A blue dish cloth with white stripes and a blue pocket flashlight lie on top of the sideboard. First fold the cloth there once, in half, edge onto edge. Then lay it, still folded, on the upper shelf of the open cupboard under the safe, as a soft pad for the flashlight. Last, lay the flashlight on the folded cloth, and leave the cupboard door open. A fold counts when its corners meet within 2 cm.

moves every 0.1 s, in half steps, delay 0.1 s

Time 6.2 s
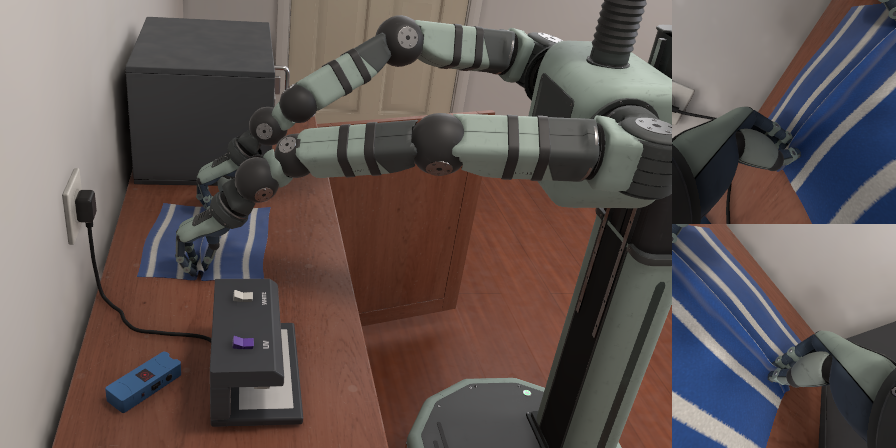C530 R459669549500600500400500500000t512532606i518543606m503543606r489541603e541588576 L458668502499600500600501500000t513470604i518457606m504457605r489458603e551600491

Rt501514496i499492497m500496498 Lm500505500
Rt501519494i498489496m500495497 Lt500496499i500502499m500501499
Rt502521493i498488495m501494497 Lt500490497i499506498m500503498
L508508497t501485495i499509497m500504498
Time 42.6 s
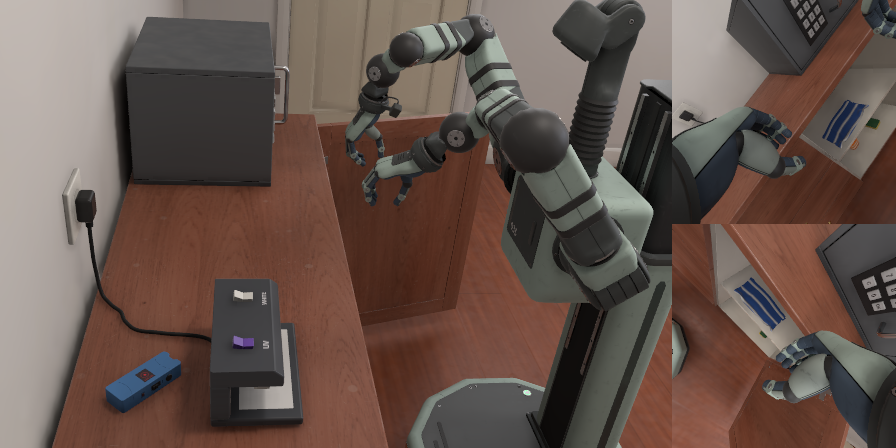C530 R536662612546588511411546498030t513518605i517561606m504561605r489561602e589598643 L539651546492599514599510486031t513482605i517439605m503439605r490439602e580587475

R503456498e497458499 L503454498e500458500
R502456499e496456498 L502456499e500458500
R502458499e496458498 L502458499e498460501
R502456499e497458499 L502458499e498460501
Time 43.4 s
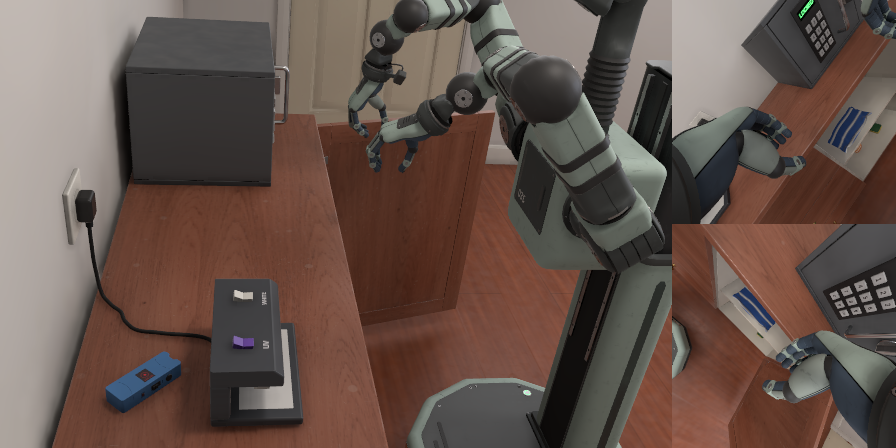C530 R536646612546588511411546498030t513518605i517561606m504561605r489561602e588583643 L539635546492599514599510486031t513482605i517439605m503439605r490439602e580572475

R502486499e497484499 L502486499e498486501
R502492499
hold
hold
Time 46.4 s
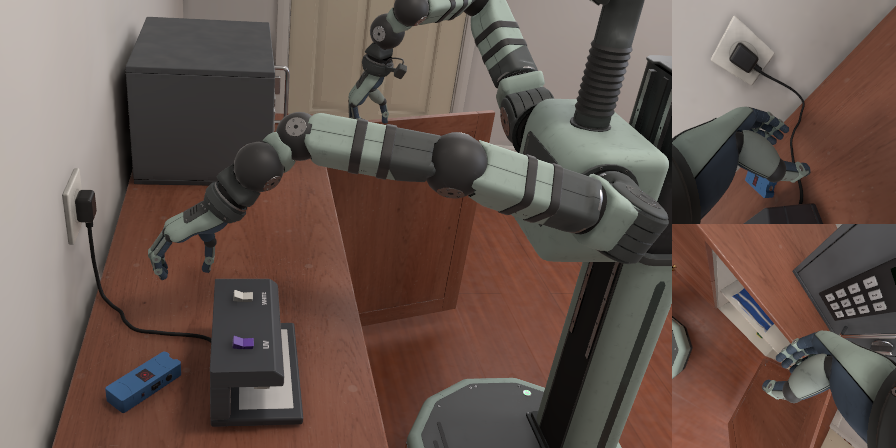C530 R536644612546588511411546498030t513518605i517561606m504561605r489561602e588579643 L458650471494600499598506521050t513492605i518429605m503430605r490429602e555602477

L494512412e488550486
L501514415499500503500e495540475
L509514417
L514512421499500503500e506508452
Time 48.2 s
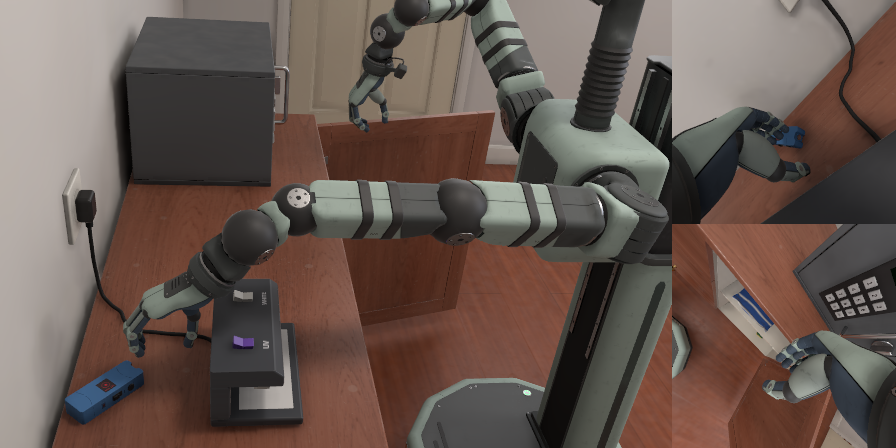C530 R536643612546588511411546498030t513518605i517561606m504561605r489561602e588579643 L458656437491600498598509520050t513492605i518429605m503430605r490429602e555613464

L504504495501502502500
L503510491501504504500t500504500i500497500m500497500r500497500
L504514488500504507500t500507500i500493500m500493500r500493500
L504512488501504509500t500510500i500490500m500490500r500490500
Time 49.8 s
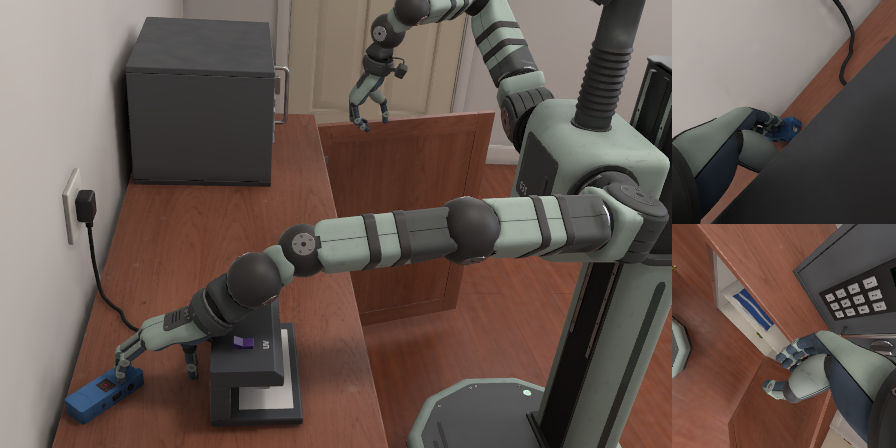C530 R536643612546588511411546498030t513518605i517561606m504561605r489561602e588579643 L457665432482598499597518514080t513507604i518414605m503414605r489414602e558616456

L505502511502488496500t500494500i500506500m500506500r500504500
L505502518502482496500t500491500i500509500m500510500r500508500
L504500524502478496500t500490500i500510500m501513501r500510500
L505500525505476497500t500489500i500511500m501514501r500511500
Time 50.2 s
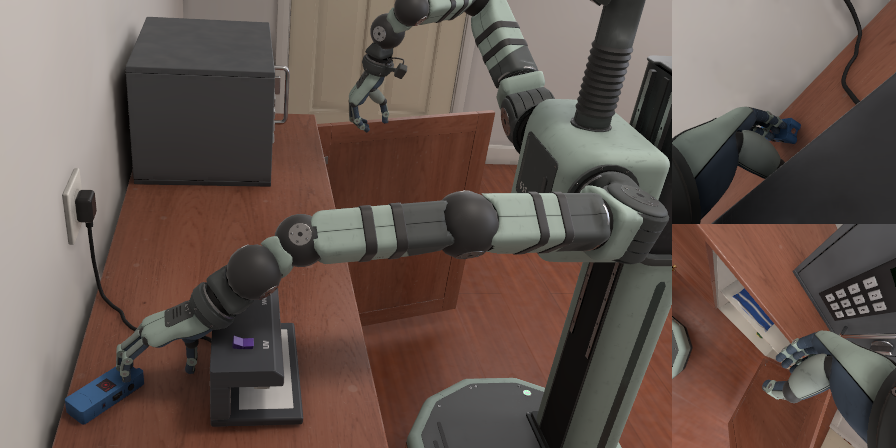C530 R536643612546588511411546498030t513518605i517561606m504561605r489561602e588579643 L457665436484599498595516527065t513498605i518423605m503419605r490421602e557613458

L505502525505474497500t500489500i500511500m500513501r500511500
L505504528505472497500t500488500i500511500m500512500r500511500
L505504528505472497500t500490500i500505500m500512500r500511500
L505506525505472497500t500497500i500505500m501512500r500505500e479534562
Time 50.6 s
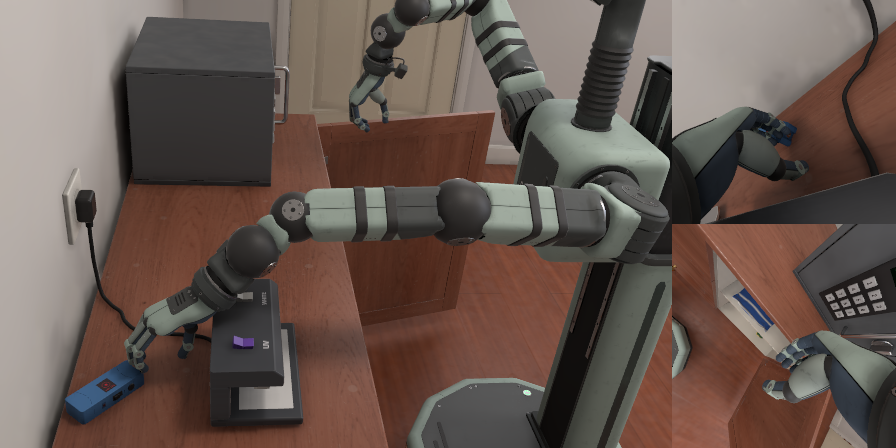C530 R536643612546588511411546498030t513518605i517561606m504561605r489561602e588579643 L457664440485599498589514543043t513487605i518435605m503429605r490433602e556613463

L505502521503472498500t500497500i500504500m500504500r500504500e477542566
L507498524503472498500m500504500
L506494523503472501500t500493498i500504499m500502499
L507496522503472501500t500499500i500501500m500501500
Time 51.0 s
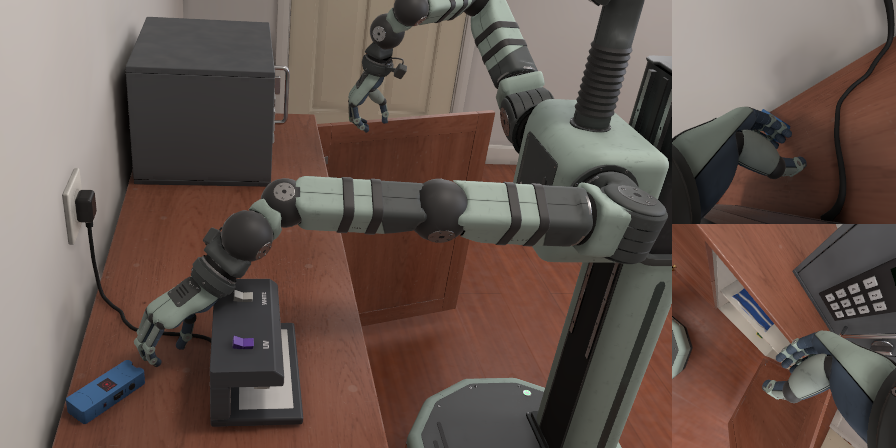C530 R536643612546588511411546498030t513518605i517561606m504561605r489561602e588579643 L457665446487599498577511563030t513482604i518440605m503439605r490439602e552620477

L507498517501472502500t500496500i500503500m500501500
L507498514501474502500t500502501i500499501
L509498513502476503500i500499500
L509498513502476503500
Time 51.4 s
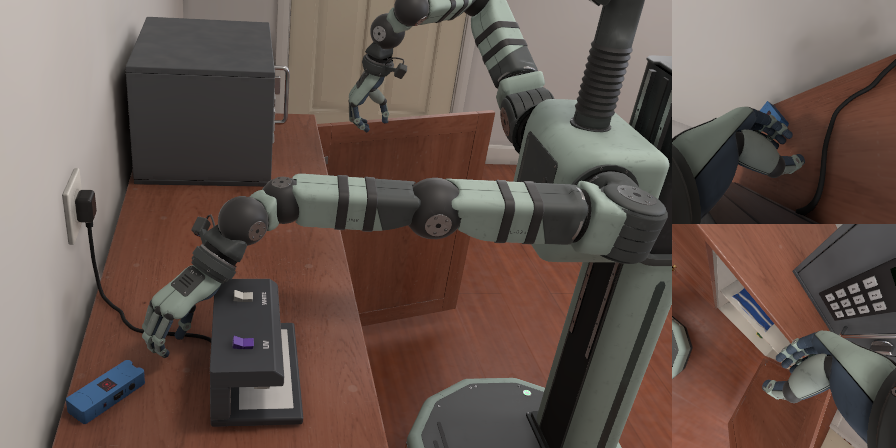C530 R536643612546588511411546498030t513518605i517561606m504561605r489561602e588579643 L457664449486599497564511576028t513481605i518440605m503439605r490439602e551622482

L508498512501478502500
L507500507501482502500
L506500506501488502500
L507498503
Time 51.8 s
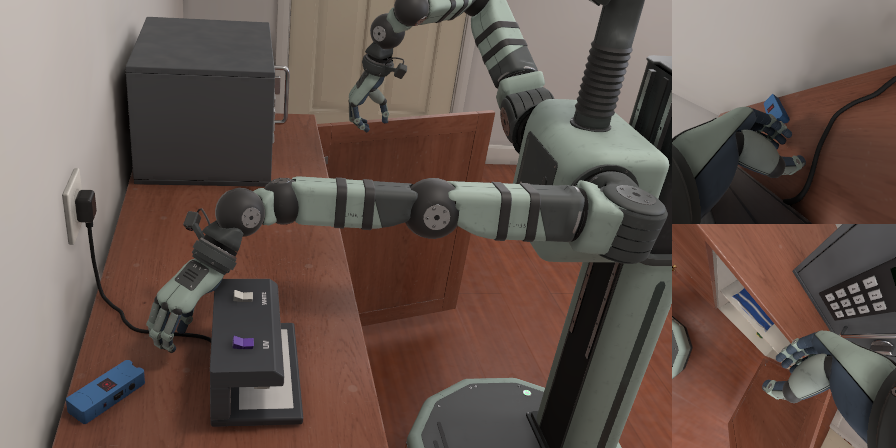C530 R536644612546588511411546498030t513518605i517561606m504561605r489561602e588579643 L457664451485599496553511584030t513482605i518440605m503440605r490439602e551623484

L507498500500498500500
hold
hold
hold
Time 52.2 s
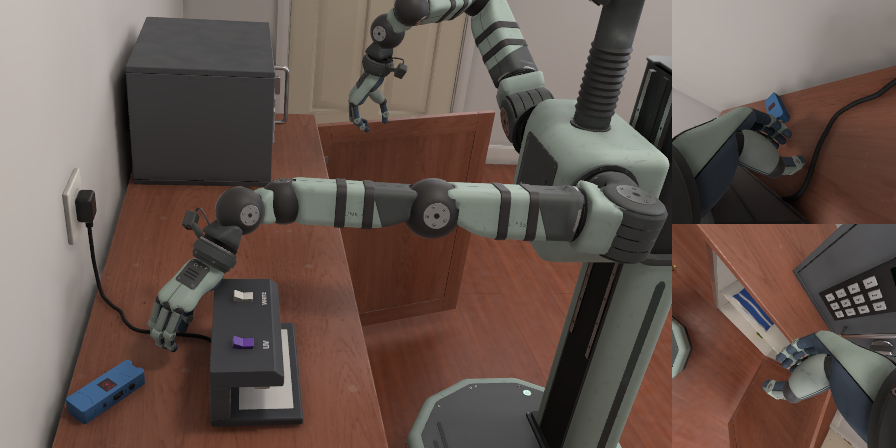C530 R536643612546588511411546498030t513518605i517561606m504561605r489561602e588579643 L458664452486599496552511585030t513482605i518440605m503440605r490439602e551624484

L504498499
L505496497500504500500t500504500i500497500m500497500r500497500
L505492489499512498500t500507500i500493500m500493500r500494500e501470497
L504488481499522498500t500510500i500490500m500490500r500491500e504444488
L504484478499530496500t500511500i500489500m500489500r500489500
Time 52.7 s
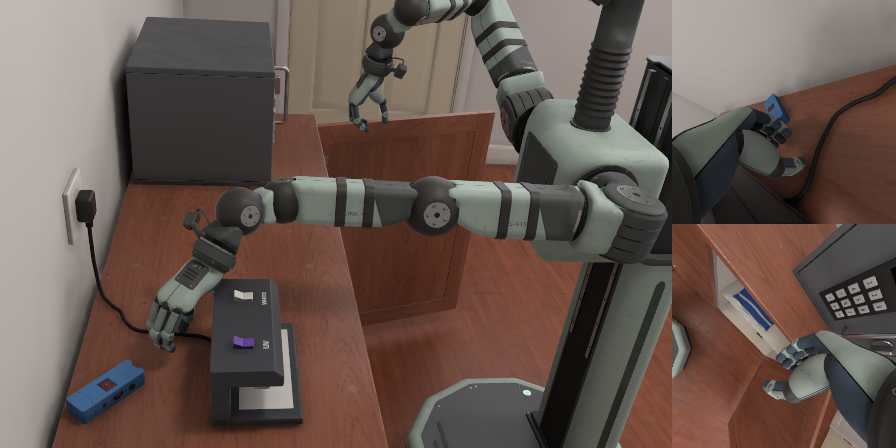C530 R536644612546588511411546498030t513518605i517561606m504561605r489561602e588579643 L457664451486599496555511583035t513484605i518437605m503437605r490436603e551621484

L503482476499532496500t500512500i500489500m500489500r500489500
L502482477498532497500t500512500i500489500m500489500r500488500
L502486474498534497500t500511500i500490500m500490500r500489499
L503492472497534499500i500493500m500493500
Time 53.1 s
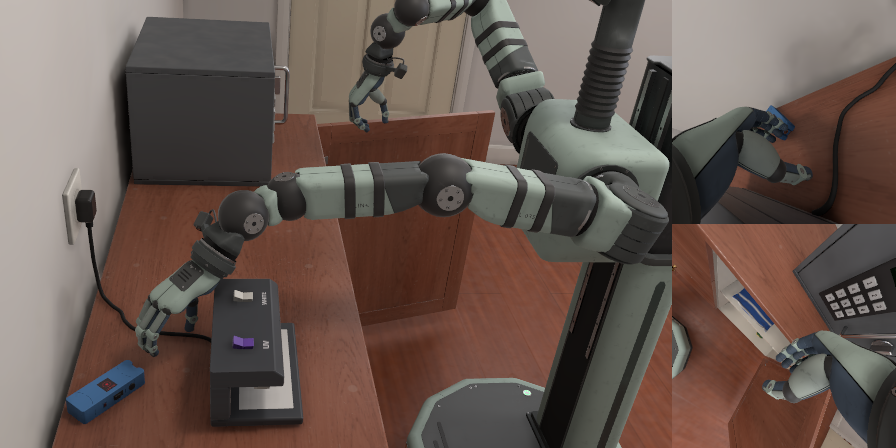C530 R536643612546588511411546498030t513518605i517561606m504561605r489561602e588579643 L457660446489599498575510565066t513500605i518421605m503421605r489421603e554608476

L504496471497534502500
L504498471497534502500r500499500
L504500471497534502500
L504500471497534502500
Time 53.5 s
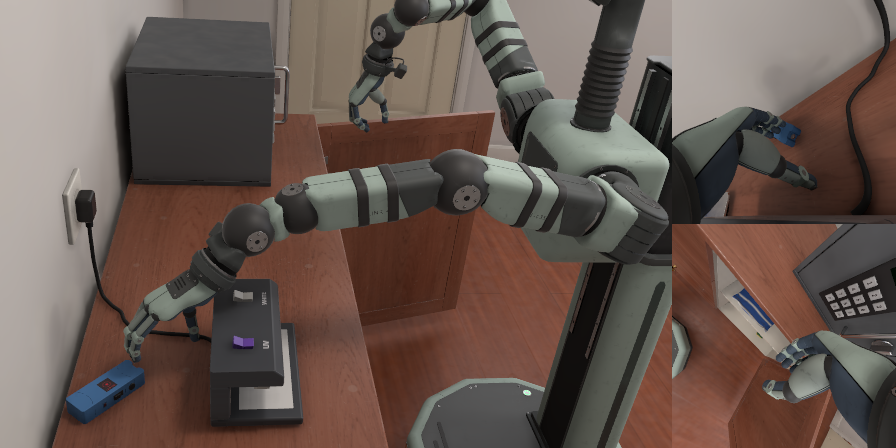C530 R536643612546588511411546498030t513518605i517561606m504561605r489561602e588579643 L457660441488599498588512547077t513505605i518416605m503416605r489415602e556605469

L504500471497532502500
L505502472497530502500
L505506479498524504500
L505514489
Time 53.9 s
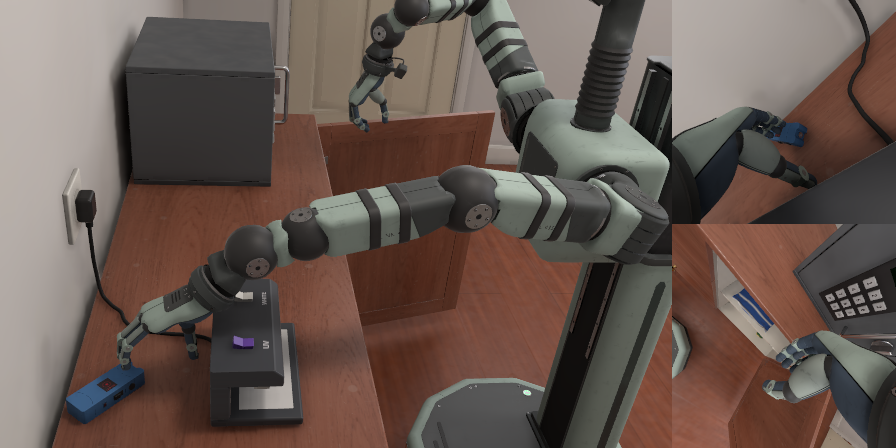C530 R536643611546588511411546498030t513518605i517561606m504561605r489561602e588579643 L457660434486599498596514524077t513505605i518416605m503416605r489415602e557607461

L502518496500504500500
L501518502
L503518501
L503514501
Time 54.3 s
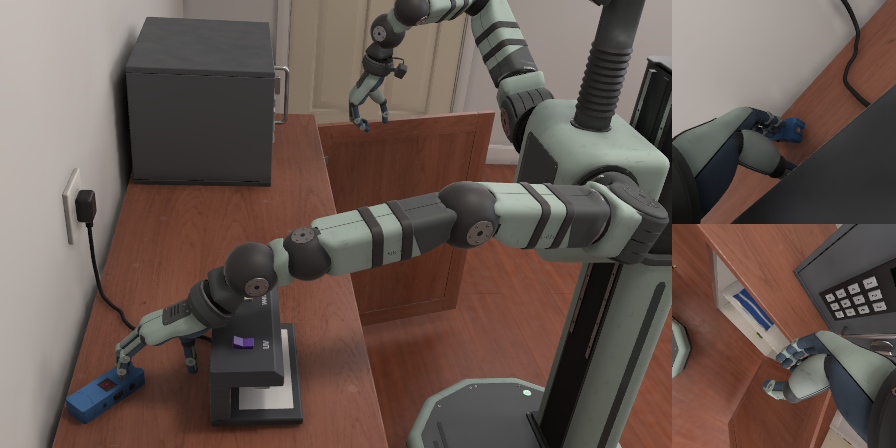C530 R536643612546588511411546498030t513518605i517561606m504561605r489561602e588579643 L457664433485599498597515518077t513505605i518416605m503416605r489415602e557612459

L504510499
L506510501
L504510499
hold
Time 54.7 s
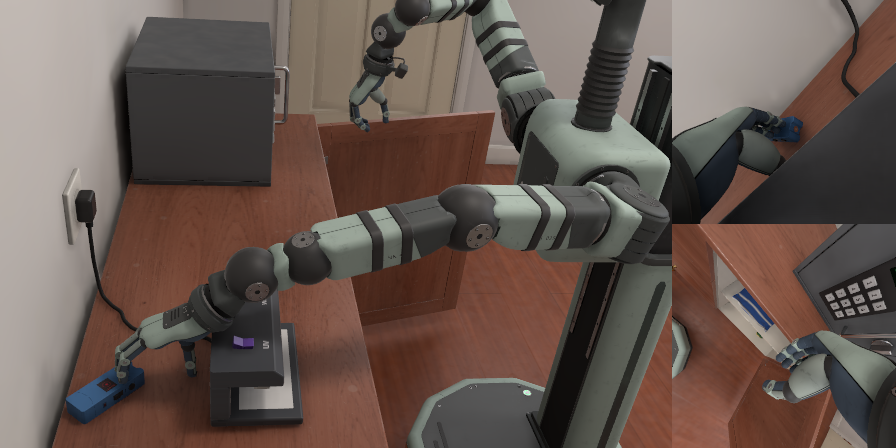C530 R537643612546588511411546498030t513518605i517561606m504561605r489561602e588579643 L457665433484599498597516518077t513505605i518416605m503416605r489415602e557612459

hold
L504510507502494496500t500498500i500504500m500504501r500504500
L504510514504486495500t500496500i500505500m500506501r500505500
L506510520504482495500r500505500
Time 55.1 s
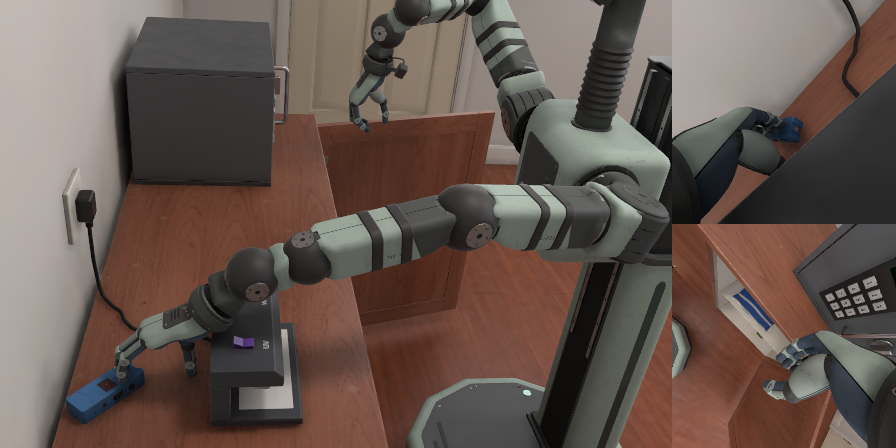C530 R536643612546588511411546498030t513518605i517561606m504561605r489561602e588579643 L457665433484599498596516521074t513504605i518418605m503416605r489417602e557611460

L507510524504480492500t500497500i500504500r500504500
L507508524504480492500t500497500r500503500
L506508520504482495500
L506510513504490495500t500498500i500502500m501503500
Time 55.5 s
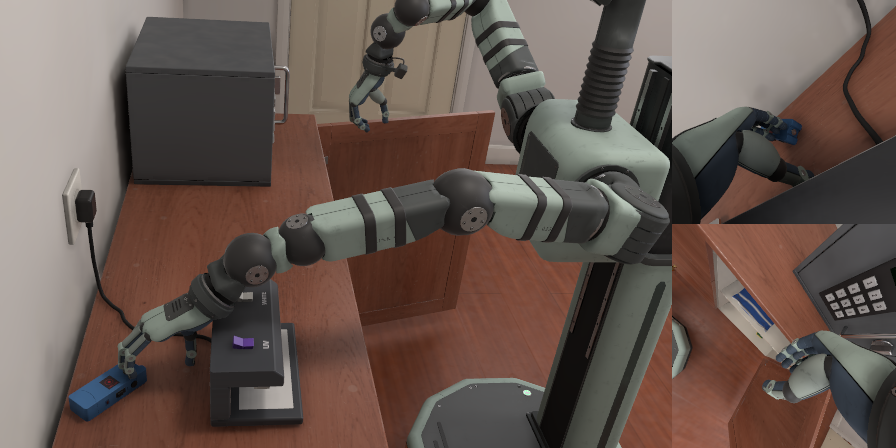C530 R536643612546588511411546498030t513518605i517561606m504561605r489561602e588579643 L457664437486599498593514534069t513500605i518422605m502416605r490422602e556609464

L506510506502496496500t500486500i500509500m501507500
Lt501472498i500517500m501511501
Lt502466494i500521499m500514500
Lt500511499i500497500m500503500
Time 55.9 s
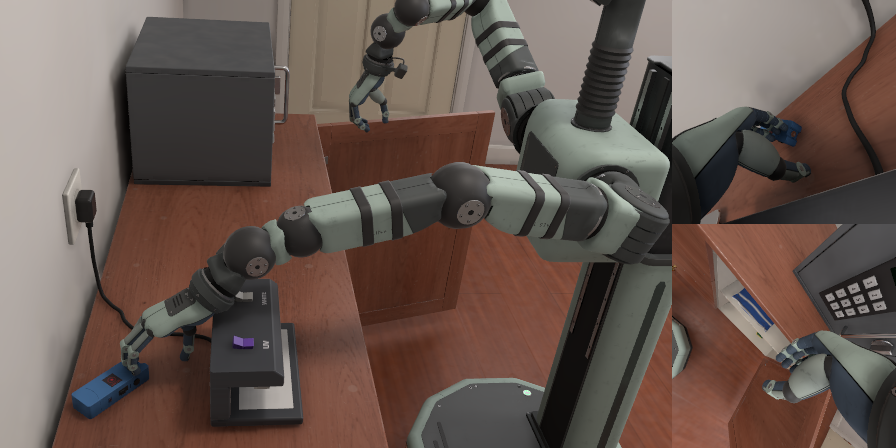C530 R536643612546588511411546498030t513518605i517561606m504561605r489561602e588579643 L457664439486599498591514538051t513487605i517427605m503421605r490423602e556608466

Li500491499m500499500
Li500487500m500495501
Li500489500m500497501
Li500498500m500497501
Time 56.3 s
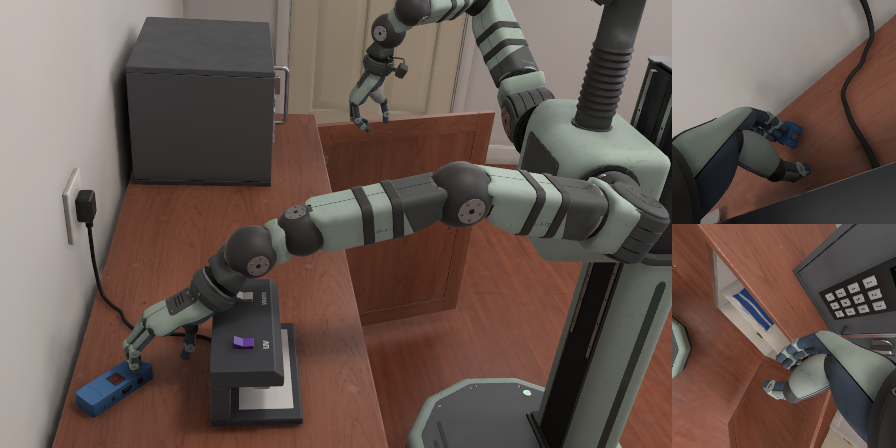C530 R537643612546588511411546498030t513518605i517561606m504561605r489561602e588579643 L457664439486599498591514538057t513494605i518424605m503425604r490423602e556608466

Lt500497500m500501501r500502500
L506518498t500494500i500506500m500504501r500505500
L504522499i500505500r500505500
L507522503504500495500i500505500r500505500
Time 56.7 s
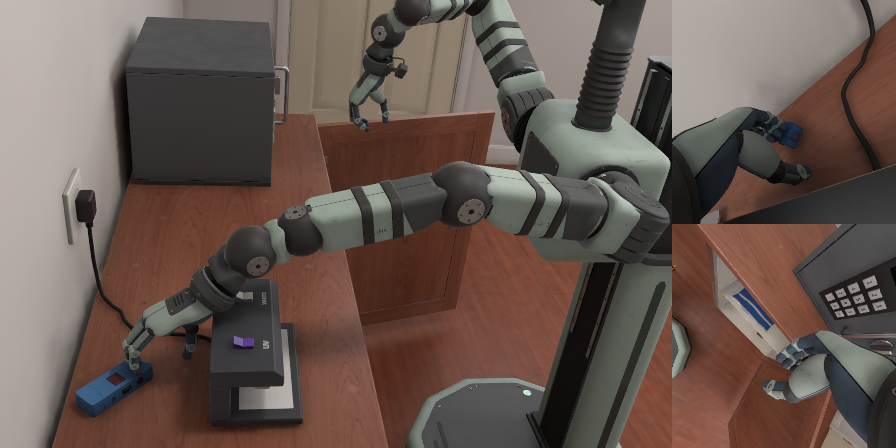C530 R536643612546588511411546498030t513518605i517561606m504561605r489561602e588579643 L457664439486599497591514538055t513493604i518425605m503427604r490427602e556608466

L507522507504500492500i500505500
L508522512t500494500i500502500m500502501r500501500
L507522514504500492500t500486499i500507500m501505501
L507522514t501479497i500511500m501508500
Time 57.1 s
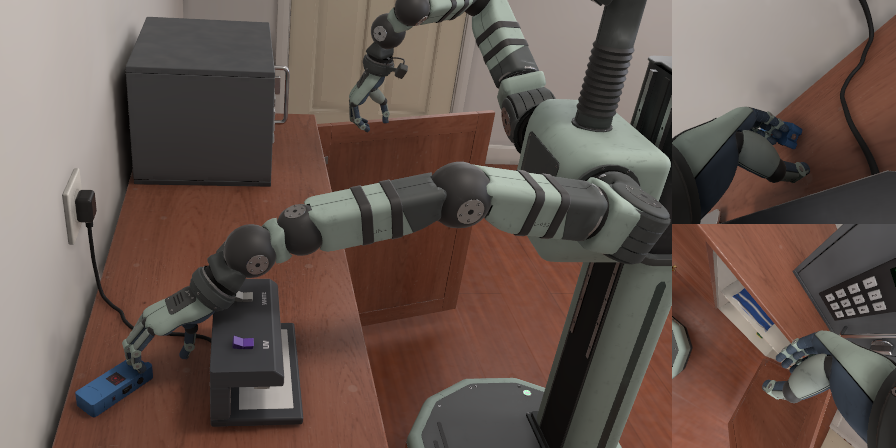C530 R536643612546588511411546498030t513518605i517561606m504561605r489561602e588579643 L457664440486599498591513539051t513489604i517427605m502426604r490429602e555608466

L508522512503500491500t500505500i500503500m501504501
Lm501503501
hold
Li501500500
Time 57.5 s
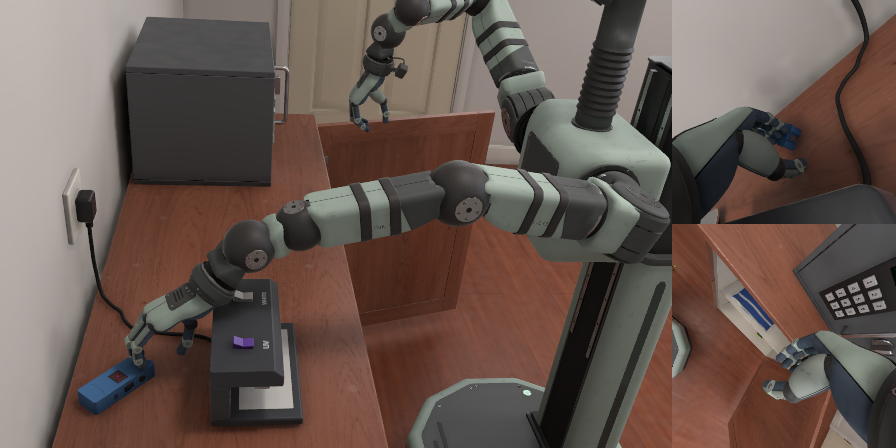C530 R537643612546588511411546498030t513518605i517561606m504561605r489561602e588579643 L457664441488599498591512539048t513490604i517430605m503429604r490429602e555608468

L507522503m501502502
Lm501503502
hold
Lt500501500i500499500m501501502r500499500
L507514503t500505500i500495500m501497502r500495500
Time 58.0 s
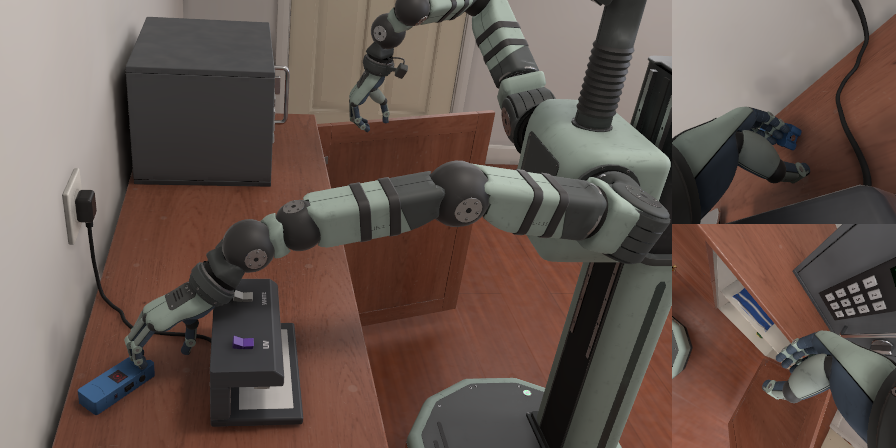C530 R537643612546588511411546498030t513518605i517561606m504561605r489561602e588579643 L457664441488599498591512539050t513492604i518430605m503429605r490429602e555608468

L507504503t500508500i500492500m501492502r500492500
L504492499504502495500t500511500i500490500m501487501r500490500
L502482499t500511500i500492501m501482501r500489500
L501482494497504499500t500511499i500492500m500484499r500489500
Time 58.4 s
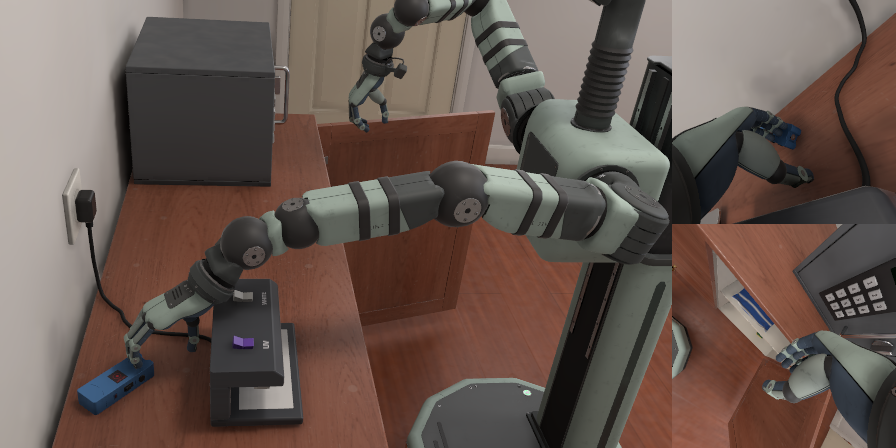C530 R536644612546588511411546498030t513518605i517561606m504561605r489561602e588579643 L457663441490600499592509538069t513501604i518420605m504419606r490420602e555608468

L501490494491508501500t500508499i500493499m500493499r500492500
L501498494491510501500i500495498m499499499
L500500493491508501500
L500502493491508501500
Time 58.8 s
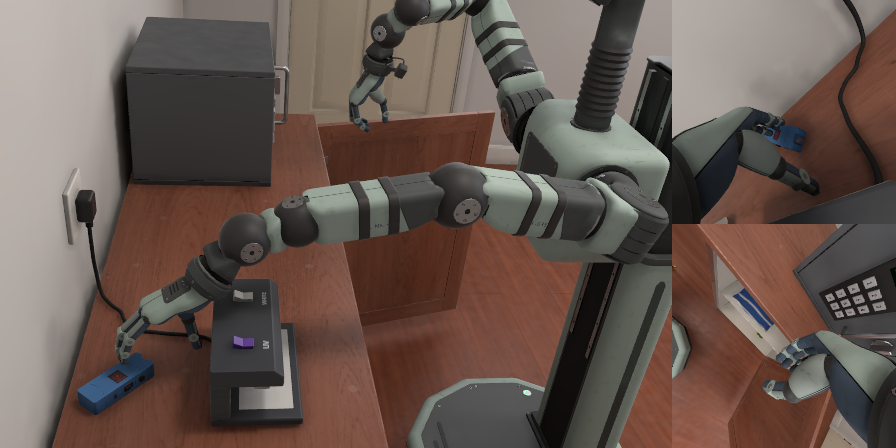C530 R536643612546588511411546498030t513518605i517561606m504561605r489561602e588579643 L456661440490599494594511533081t513510603i518413605m504410606r489410602e555609467

L501502494491510501500
L500502493489510502500
L500502493489508502500
L501506494493508500500
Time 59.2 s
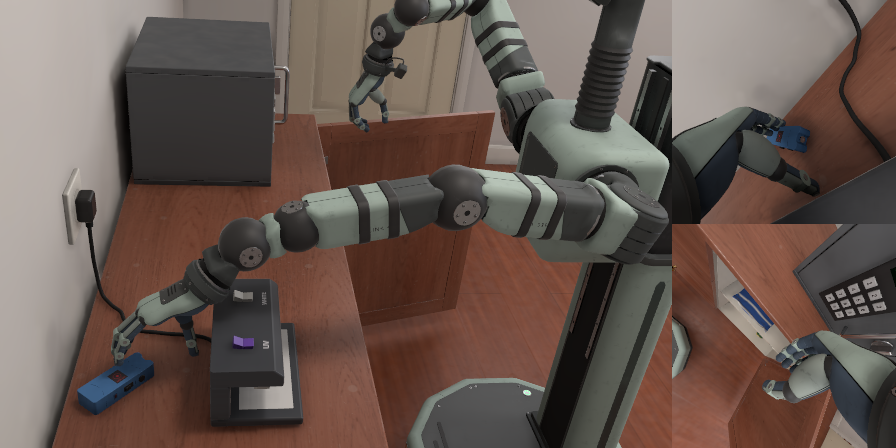C530 R536643612546588511411546498030t513518605i517561606m504561605r489561602e588579643 L455662438488599488596515525081t513511603i518414605m503410605r489410602e555609467

L502508496496506501500
L502512496
L502516499498500501500
L503516501
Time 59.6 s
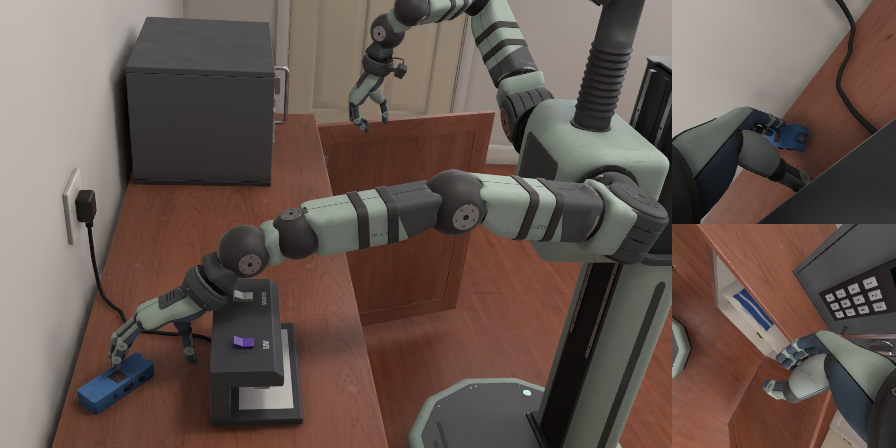C530 R536643612546588511411546498030t513518605i517561606m504561605r489561602e588579643 L454665437488598485596516522081t513511603i518414605m503410605r489410602e555612467

L503512501
L504512499i500496499
L504510499i500496499
Li500495498m500501500
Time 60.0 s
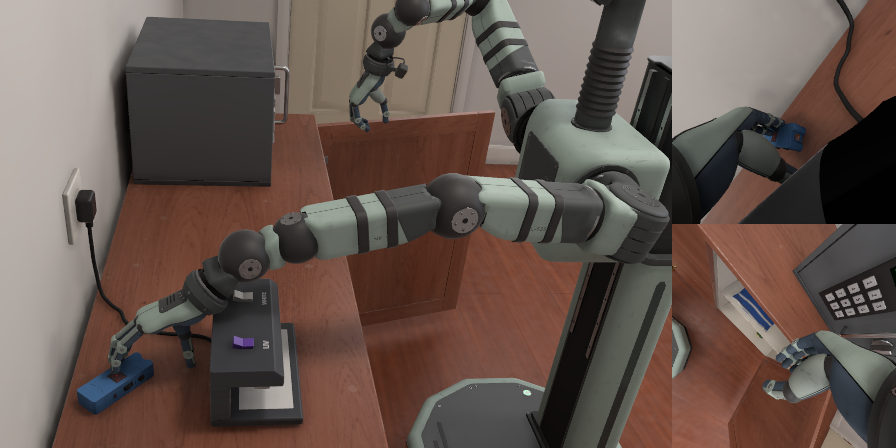C530 R537643612546588511411546498030t513518605i517561606m504561605r489561602e588579643 L454665437486598484596517522081t513511603i517413605m503409605r489410602e554613467

hold
Lt500494501i500501500m501503500r500501500
L506508501t500491502i500505502m501506501r500505500
L507508503t500488501i500509502m500509501r500508500
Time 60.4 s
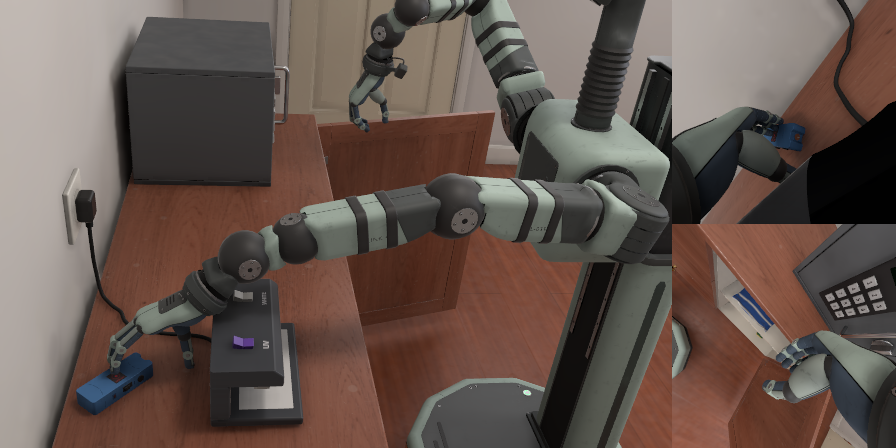C530 R536643612546588511411546498030t513518605i517561606m504561605r489561602e588579643 L454666437486598484596517522081t513508604i518410604m503409604r489411602e554613467

Lt500488500i500512501m500513501r500510500
L508508504t500489500i500514501m501514501r500511500
L508508504t500490500i500513501m501513501r500511500
L506510506t500490500i500513500m501513500r500511500
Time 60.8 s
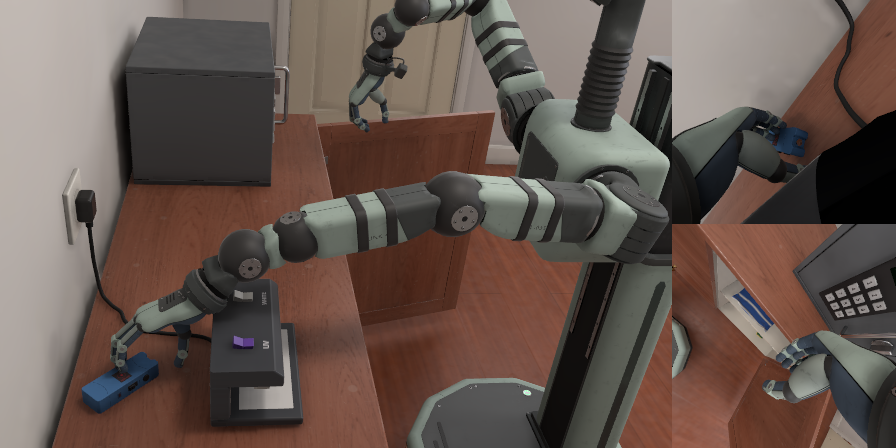C530 R536643612546588511411546498030t513518605i517561606m504561605r489561602e588579643 L454665438486598484596518522059t513493605i518422605m503419605r490425602e554612467

L507510507t500489500i500512500m501513500r500511500
L509510506503500493500t500495500i500511500m501512500r500511500
L508510504t500497500i500498500m501512501r500505500
L508512504t500497500m501512501r500505500
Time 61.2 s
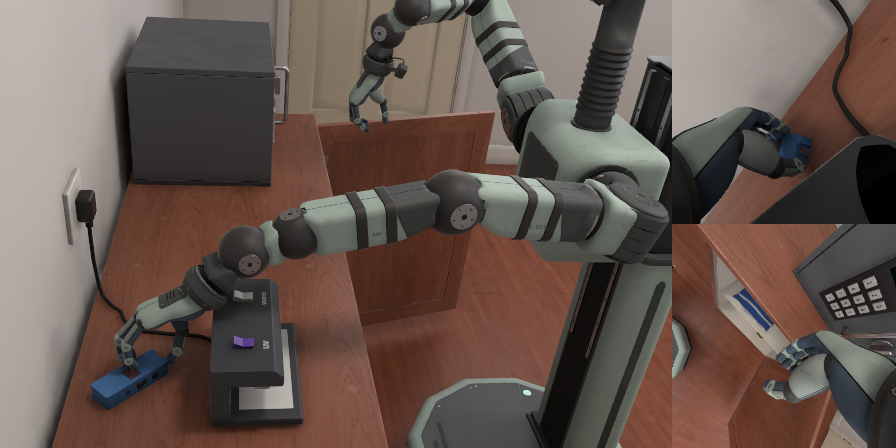C530 R536643612546588511411546498030t513518605i517561606m504561605r489561602e588579643 L454665439487598484596517522042t513484605i518432605m503428605r490437602e554612468

L508512504t500501500i500501500m501506501r500499500
L509512506t500493499i500508500m501501500r500498500
Lt500492498i500510499m501501499r500498500
L506512506t500490498i500508499m501503499r500501500
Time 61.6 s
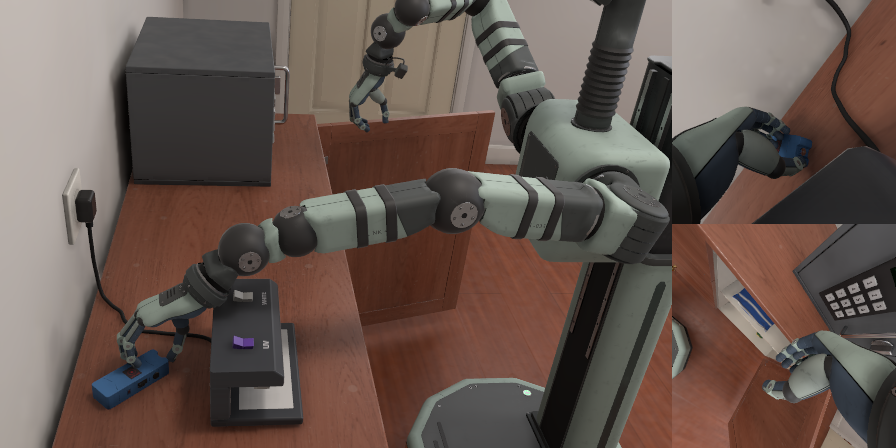C530 R536643612546588511411546498030t513518605i517561606m504561605r489561602e588579643 L454664440487598484596516522035t513480604i518435605m503430605r490436602e554611468

L504510507t500491498i500507499m501505500
L506510506501500494500t500491498i500507499r500502500
L506508506t501491498i500507499m500505500r500502500
Lt501490498i499506499m500506500r500502500
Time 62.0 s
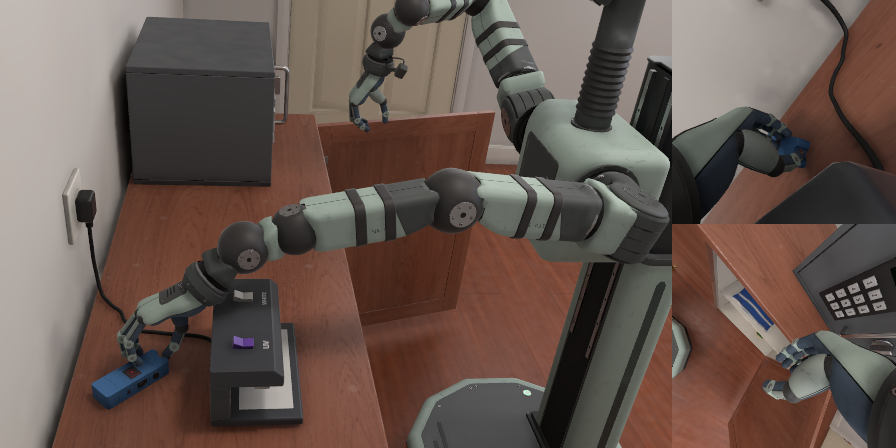C530 R536643612546588511411546498030t513518605i517561606m504561605r489561602e588579643 L454664441488598484596515522027t513475603i518439605m503432605r490438602e554612469

L507510503t500490497i499506499m500507499r500502500
Li499506499m501507500r500503500
Li500507499
Lt499497499i500505499m501503500r500502500
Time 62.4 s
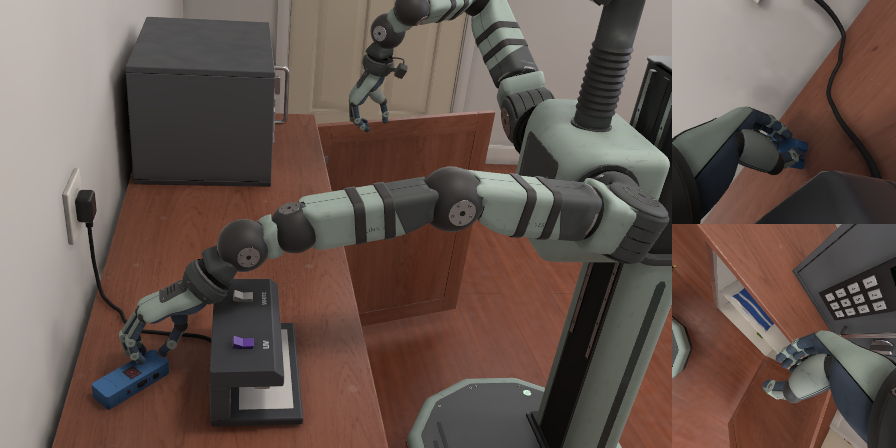C530 R536643612546588511411546498030t513518605i517561606m504561605r489561602e588579643 L454664442488598484596515522018t514470602i518443605m503437604r490442602e554611469

Li500504499
L506500498t500496499
L508490497t500499500i500502500m500502501r500501500
L507482496502500499500t500501501i500501500m500501501
L506478494t499508502i500498501m500500501r500497500
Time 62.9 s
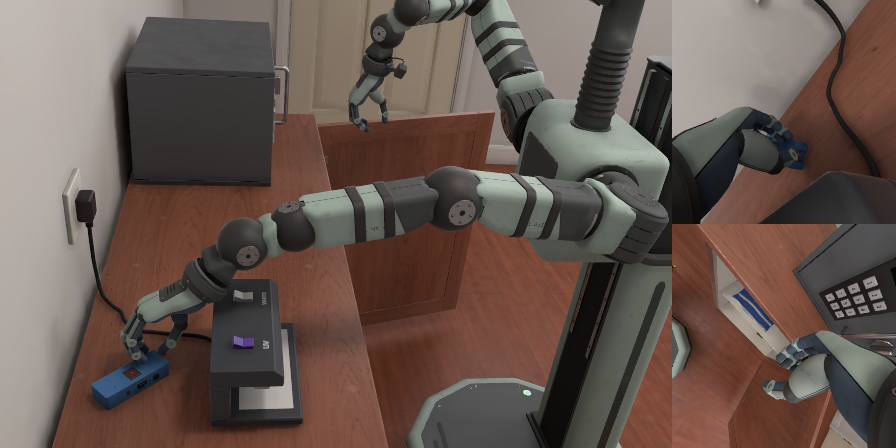C530 R536644611546588511411546498030t513518605i517561606m504561605r489561602e588579643 L454663441489598485597514522014t514468602i518445604m504439604r490443602e554610469

L506484484504500502500t499512502i500495501m500502500r500497500
L507492471506498506500t499510502i500496501m500502500
L507500464508496509500
L507500467508496509500
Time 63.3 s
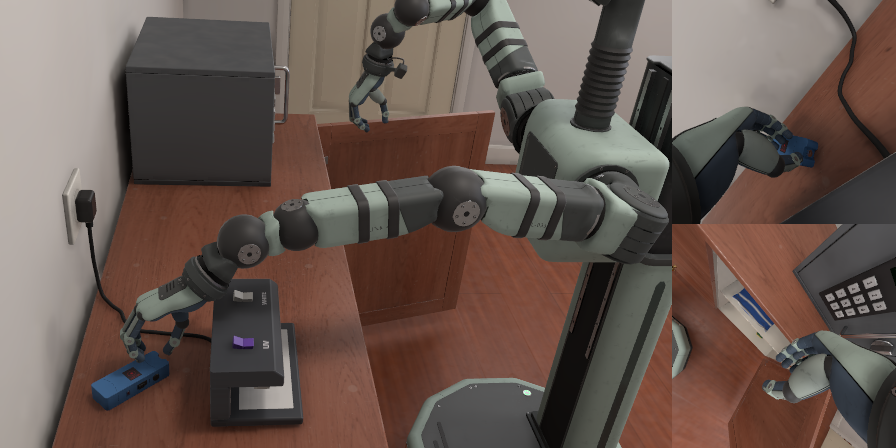C530 R536643612546588511411546498030t513518605i517561606m504561605r489561602e588579643 L455661438488598487596515523025t513478604i518441605m504440605r490440602e555610467

L506498477
hold
hold
hold
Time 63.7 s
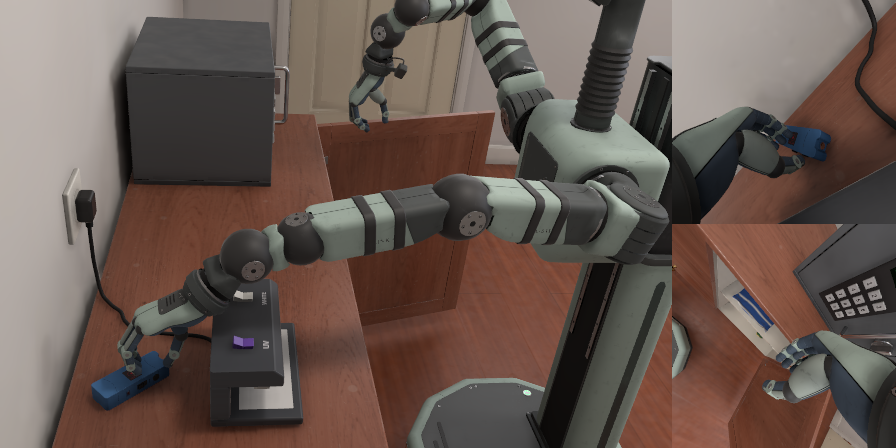C530 R536643611546588511411546498030t513518605i517561606m504561605r489561602e588579643 L455661433484598491595517525028t512481605i518441605m503440605r490440602e556611463

L504512502
L503522501
L504522499
L504514499
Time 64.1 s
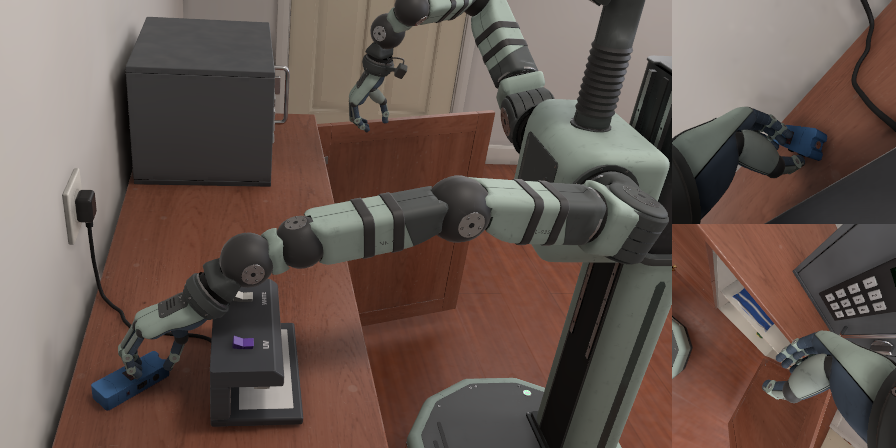C530 R536643612546588511411546498030t513518605i517561606m504561605r489561602e588579643 L455663433485598490595517525028t512481605i518441605m503440605r490440602e556612463

L505512504
L504512509
L504512517501500494500
L504510524
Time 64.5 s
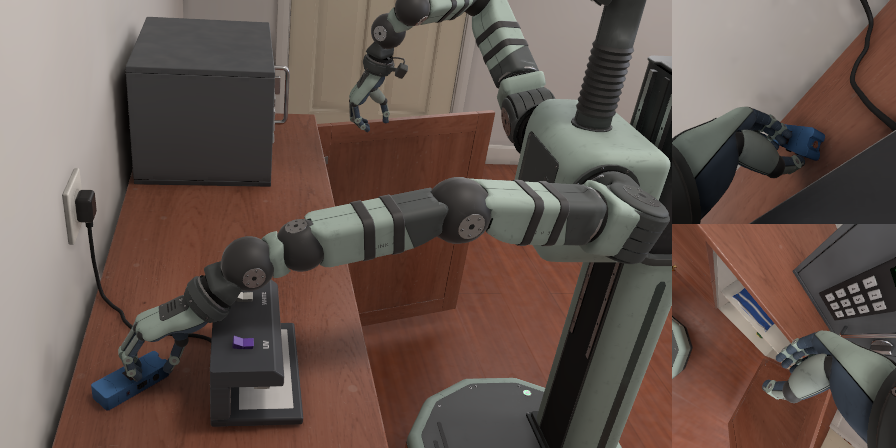C530 R537643612546588511411546498030t513518605i517561606m504561605r489561602e588579643 L455664434483598490595519525028t512481605i517440605m503440605r490440602e556612463

L506510527503502493500
L506510527502502492500
L506510527502500492500i501502500
L505510525
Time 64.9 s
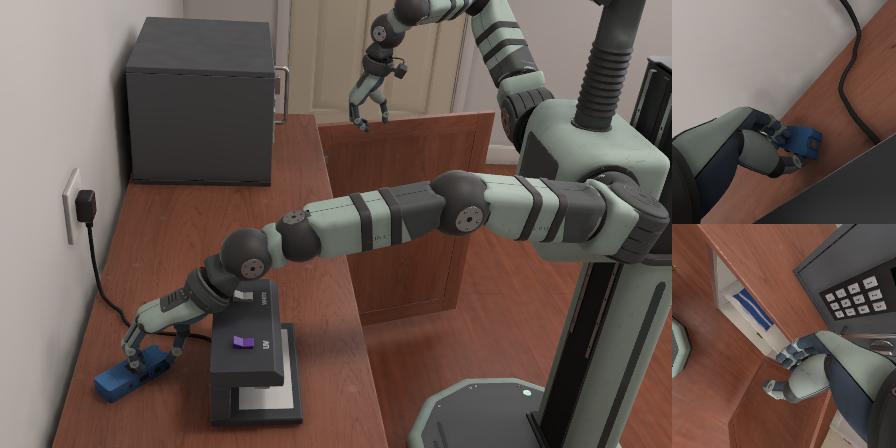C530 R536643612546588511411546498030t513518605i517561606m504561605r489561602e588579643 L455664438486599491596516525029t512481605i517439605m503440605r490440602e555611466

L506512523503500493500i501503500
L505512518
L505512511501502494500
Li501503500
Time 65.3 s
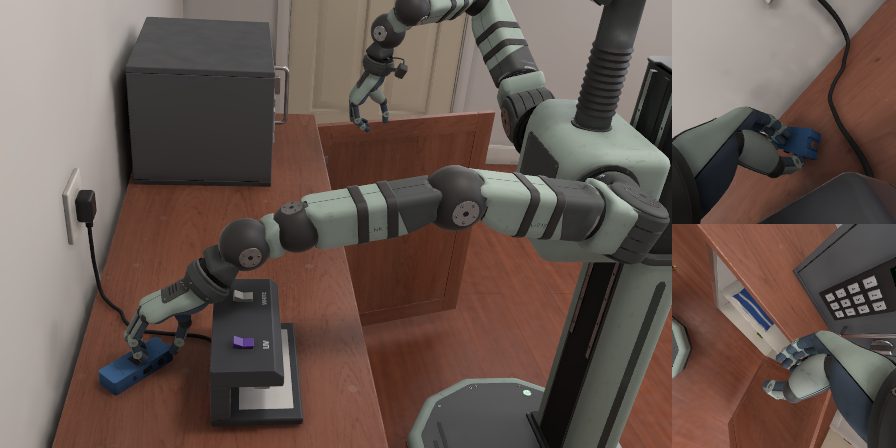C530 R536643612546588511411546498030t513518605i517561606m504561605r489561602e588579643 L455663443488599492596513526029t512481605i518439605m503440605r490440602e555610468

L507512503i501503500
hold
hold
L506512508
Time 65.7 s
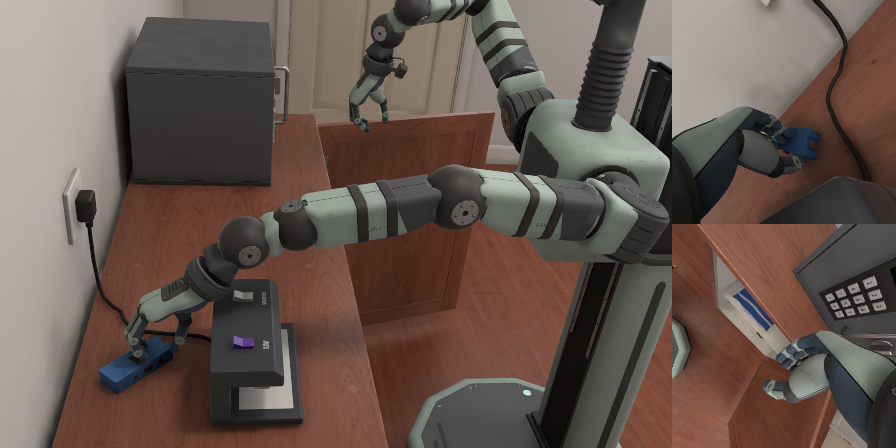C530 R536643612546588511411546498030t513518605i517561606m504561605r489561602e588579643 L455663443489599492596513525029t512481605i518440606m504440605r490440602e555610468

L507512514
L507512517i500503500
L506510516501500494500t501500500
L505504511i500503499
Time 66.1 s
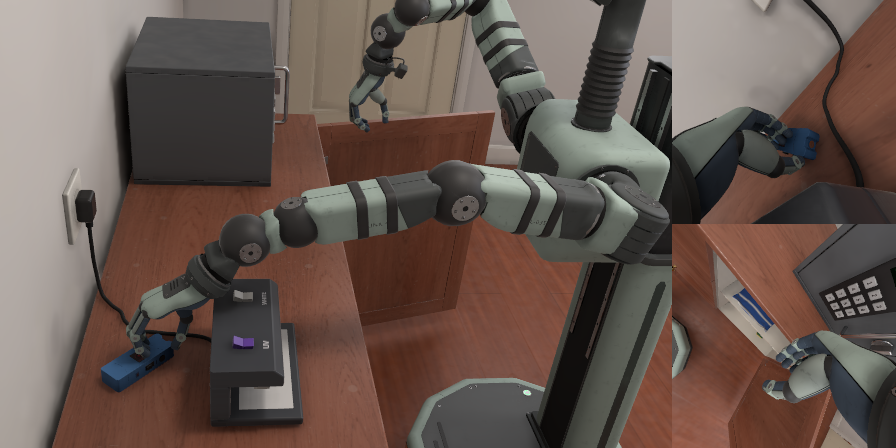C530 R536643612546588511411546498030t513518605i517561606m504561605r489561602e588579643 L455663445489599492596513525028t512481605i518440606m504440605r490440602e555609469

L506498506
L504490499499500498500
L505484497498500501500
L505484497i500498501
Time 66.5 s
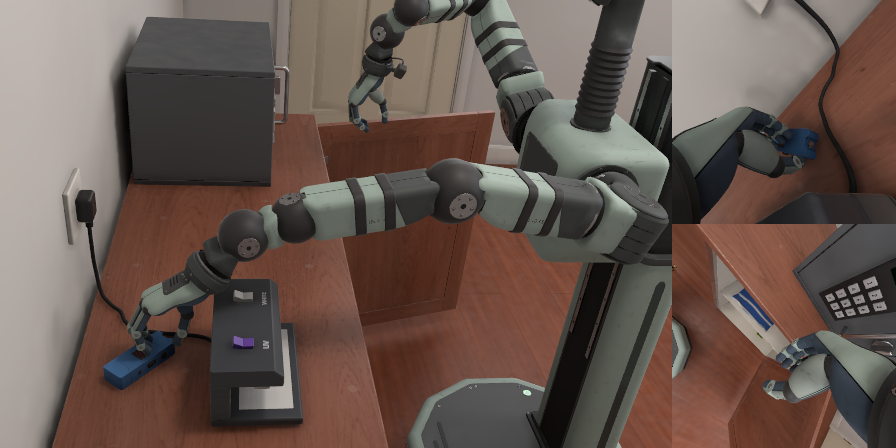C530 R536644612546588511411546498030t513518605i517561606m504561605r489561602e588579643 L455662446491599492596511525027t513481605i518443605m504440605r490440602e555608470

hold
hold
Li499499500
L503500501
